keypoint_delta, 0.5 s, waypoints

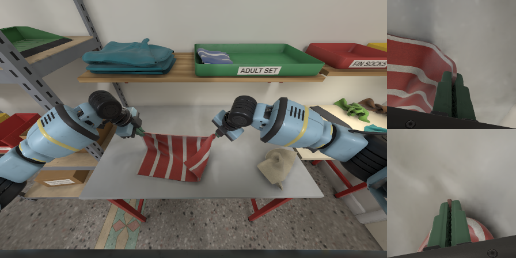R 112 428 386, -17 91 39, 67 39 -63, 3. L -231 427 390, 18 94 30, 0 -30 95, 3. Base. Head 0 46. Camera 1299, 0 72 70, 100 0 0

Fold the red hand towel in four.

R494527529496502495513501504 L500528531500503492500499501 B500500500 E500500
